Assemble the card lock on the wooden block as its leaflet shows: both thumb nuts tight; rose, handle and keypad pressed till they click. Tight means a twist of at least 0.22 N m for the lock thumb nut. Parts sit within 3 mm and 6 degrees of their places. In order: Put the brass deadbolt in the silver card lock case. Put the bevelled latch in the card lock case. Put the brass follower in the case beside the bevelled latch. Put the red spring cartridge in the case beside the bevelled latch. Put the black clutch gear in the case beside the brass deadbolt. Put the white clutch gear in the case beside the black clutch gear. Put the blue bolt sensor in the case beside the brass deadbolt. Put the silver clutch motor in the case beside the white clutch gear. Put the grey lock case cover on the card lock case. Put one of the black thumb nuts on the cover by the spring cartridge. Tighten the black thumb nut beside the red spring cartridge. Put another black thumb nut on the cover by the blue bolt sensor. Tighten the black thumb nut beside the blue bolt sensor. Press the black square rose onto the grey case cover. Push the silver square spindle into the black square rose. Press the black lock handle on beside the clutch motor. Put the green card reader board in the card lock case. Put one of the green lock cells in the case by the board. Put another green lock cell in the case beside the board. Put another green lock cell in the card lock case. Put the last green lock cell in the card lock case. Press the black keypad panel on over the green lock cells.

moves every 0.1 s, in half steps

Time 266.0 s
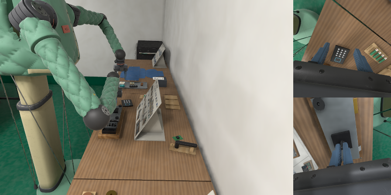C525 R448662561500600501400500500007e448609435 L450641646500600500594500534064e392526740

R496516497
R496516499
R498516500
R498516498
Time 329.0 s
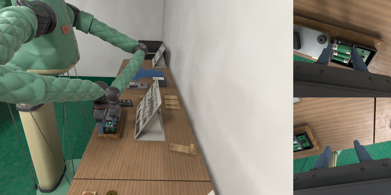C525 R449641457500600500500500400060e396534356 L455668521500598520500520402049e488572623

L498512502
L498512502
L498512502
L498506502
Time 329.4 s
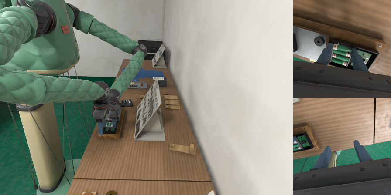C525 R449641457500600500500500400060e396534356 L455672521500598520500520402049e488573623

hold
L500498500
L498498498
L498500498496500499500
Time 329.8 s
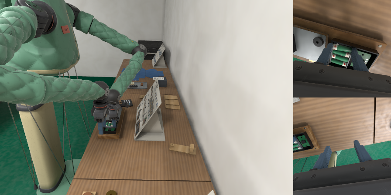C525 R449641457500600500500500400060e396534356 L455672520500598520500520402049e488574623

L498500500490500500500
L497500504488500500500
L497500504490500500500
L498498502492500498500
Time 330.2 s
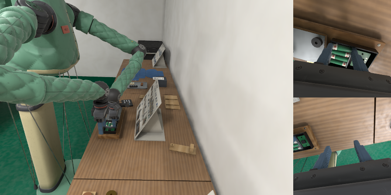C525 R449641457500600500500500400060e396534356 L455672520500599513500512401049e487574627

hold
L500498502500500500500
hold
L500498502500500500515
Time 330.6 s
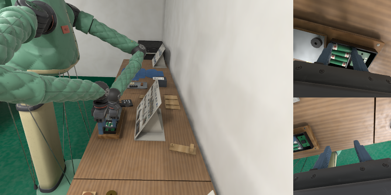C525 R449641457500600500500500400060e396534356 L455672520500599511500511401049e486574628

L498498502500500500505
hold
hold
L498494502
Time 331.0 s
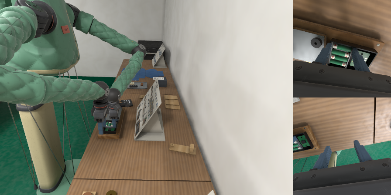C525 R449641457500600500500500400060e396534356 L455672520500599512500512401054e486574628

L498476502
L498454508500496500500
L500444531498480500500
L499442557496460499500
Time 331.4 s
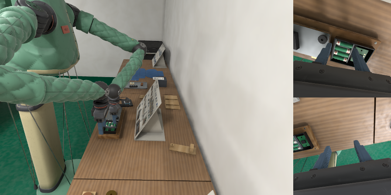C525 R449641457500600500500500400060e396534356 L455666521500599511503511401054e487571632

L501446588496446499500
L505450611496436499540
L508460618496432499540
L509466622496432497540
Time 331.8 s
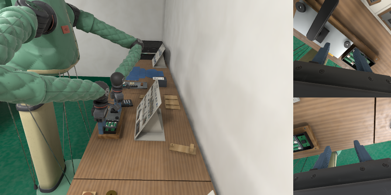C525 R449641457500600500500500400060e396534356 L457655541496600507544508411062e479568661

L507474620498434498533
L511484620498434498500
L515502621498432498500
L518522620499432496500e410484609
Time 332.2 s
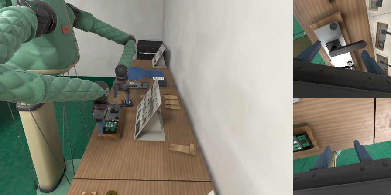C525 R449641457500600500500500400060e396533356 L460651567496600503582505443106e461565691

L518542616499432496500
L516556607499434496500
L514562607501434496500
L512564608501436496500
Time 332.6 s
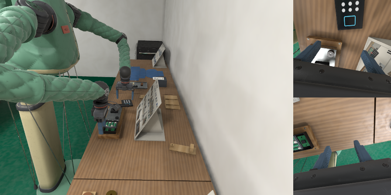C525 R449641457500600500500500400060e396533356 L464661592498600500600502492106e440564710

L508560597501454496500e436492545
L503558588501474496500e453488534
L504548566500488498500
L501536545
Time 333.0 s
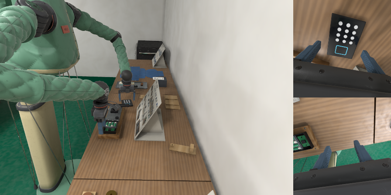C525 R449641457500600500500500400060e396533356 L466674612500600500598500522106e428562718

L500518522
hold
hold
hold
hold
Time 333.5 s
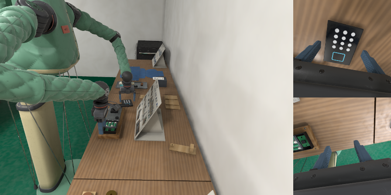C525 R449641457500600500500500400060e396533356 L466678616499600500597500523106e427562719

L496512499
L493524497498502498500
L494518497
L498506500
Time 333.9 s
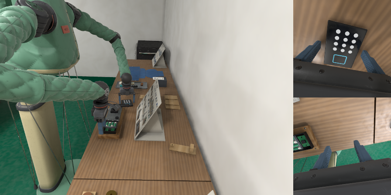C525 R449641457500600500500500400060e396533356 L466682615500600500598500522106e427564718

hold
L498500502
L498498502500500500460
L498498502500500500460
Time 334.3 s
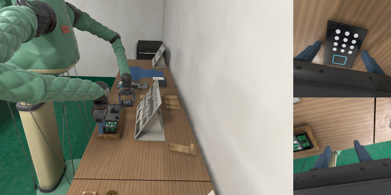C525 R449641457500600500500500400060e396533356 L466682615500600500598500522102e427565718

L498498502500500500460
L498498502500500500460
L498498502500500500490
L498498502500500500490
L498498502500500500490
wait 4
L498484500
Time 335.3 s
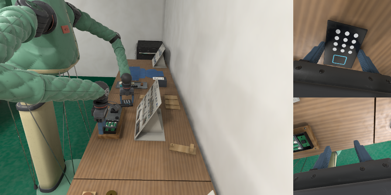C525 R449641457500600500500500400060e396533356 L466682615500600500598500522085e427564718

L498468498
L499446485500502500500
L498430469500506500500e521482496
L496416446500508500500e538486485
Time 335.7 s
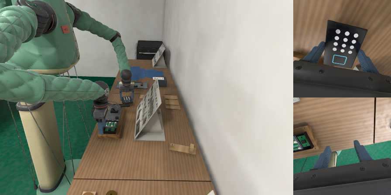C525 R449641457500600500500500400060e396533356 L466671612500600500598500520085e428561719

L494414426500510500500e550498473
L491420409500510500500e563510457
L487432398500510500500
L482446393500512500500
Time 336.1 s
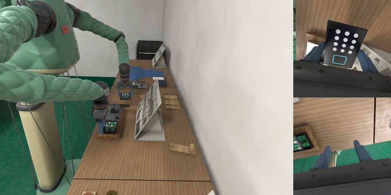C525 R449641457500600500500500400060e396533356 L464655593501600500599499513085e440563711

L479458388500512500500
L477470390500510500500e579540409
L473480385500510500500e579542399
L473492385500510500500e572546392
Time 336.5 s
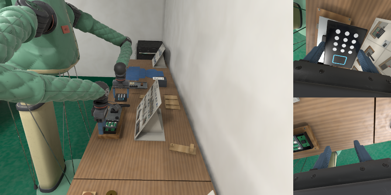C525 R449641457500600500500500400060e396533356 L459648568500600500600500504085e456572692

L473500385500510500500e563550386
L476508383e553552382
L480516382e544552378
L487528388498500500500e533550382
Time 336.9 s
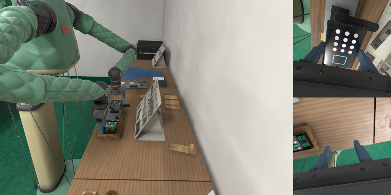C525 R449641457500600500500500400060e396533356 L454650542500600501600500500085e467583666

L491536388e527548383
L498544404
L501548419
L503544442
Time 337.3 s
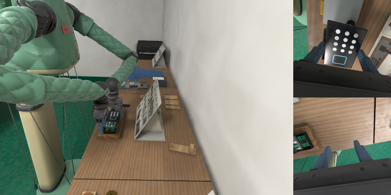C525 R449641457500600500500500400060e396534356 L453660520500600500600500500085e471593644

L503534462
L501518484
hold
hold
